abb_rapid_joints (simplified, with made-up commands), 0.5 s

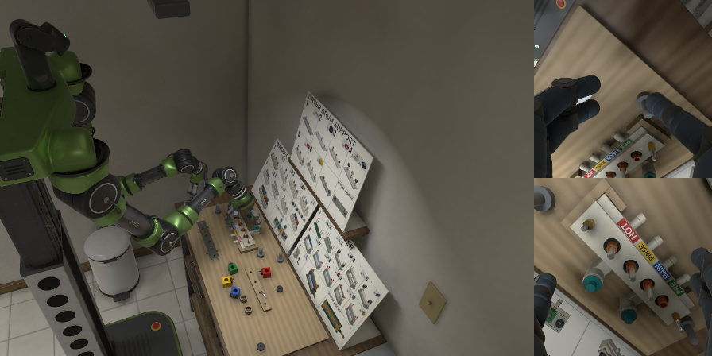R joints -33 22 77 -37 -84 -113, 577 22 115, 0 0 -100, -81 58 0, 118, tips 0 -69 148, 12 65 149, -12 67 149. L joints -5 -8 117 -25 -77 -142, 459 235 124, 0 -1 -100, 82 57 0, 39, tips 0 29 146, 12 -27 146, -12 -27 146. Torso joints 759. Base. Camera 172 -1090 1353, 31 70 -65, 92 -38 4
T_ROB_R: MoveAbsJ [-32.9,22.3,77.5,-36.9,-84.0,-112.7], v10, fine, tool0;
T_ROB_R: g_MoveTo 117.6;
T_ROB_R: Set_thumb [0.0,-68.6,147.8];
T_ROB_R: Set_index [11.5,65.3,149.3];
T_ROB_R: Set_middle [-11.5,67.0,148.9];
T_ROB_L: MoveAbsJ [-4.6,-8.4,117.0,-24.5,-76.6,-141.7], v10, fine, tool0;
T_ROB_L: g_MoveTo 38.7;
T_ROB_L: Set_thumb [0.0,28.6,145.5];
T_ROB_L: Set_index [11.5,-27.2,146.5];
T_ROB_L: Set_middle [-11.5,-27.2,146.5];
Set_torso [759.4];
Set_base [0.0,0.0,0.0];

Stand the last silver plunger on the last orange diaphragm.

T_ROB_R: MoveAbsJ [-32.7,22.7,77.0,-37.9,-86.4,-109.6], v10, fine, tool0;
T_ROB_R: g_MoveTo 109.2;
T_ROB_R: Set_thumb [0.0,-63.0,145.9];
T_ROB_R: Set_index [11.5,61.6,146.5];
T_ROB_R: Set_middle [-11.5,62.0,147.0];
T_ROB_L: g_MoveTo 39.0;
T_ROB_L: Set_thumb [0.0,29.0,146.0];
T_ROB_L: Set_index [11.5,-27.6,146.5];
T_ROB_L: Set_middle [-11.5,-27.6,146.5];
Set_base [0.1,0.1,0.0];
